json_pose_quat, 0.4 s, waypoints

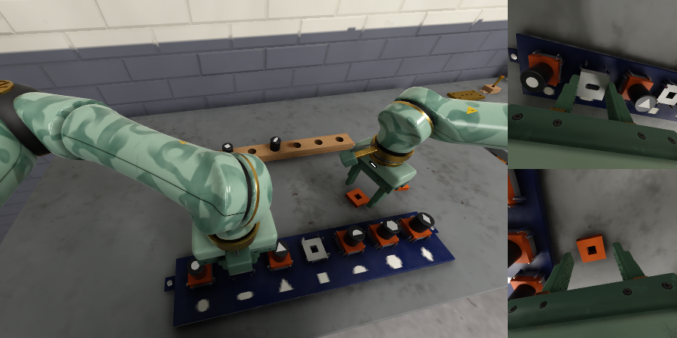R 458 -255 35, 1 0 -100, 90 43 0, 60. L 295 26 60, 0 -1 -100, 20 -98 1, 40. Base. Head 0 49. Camera 173 0 441, 66 0 -75, 0 -100 0
{"right": {"position": [0.458, -0.255, 0.035], "rotation": [0.003, 0.533, 0.846, 0.000], "gripper": 0.060}, "left": {"position": [0.295, 0.026, 0.060], "rotation": [0.003, 0.995, 0.102, -0.002], "gripper": 0.040}, "base": [0.000, 0.000, 0.000], "head": [0.001, 0.851]}

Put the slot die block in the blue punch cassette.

{"right": {"position": [0.457, -0.256, 0.018]}, "left": {"position": [0.294, 0.026, 0.037], "gripper": 0.029}, "head": [0.004, 0.851]}
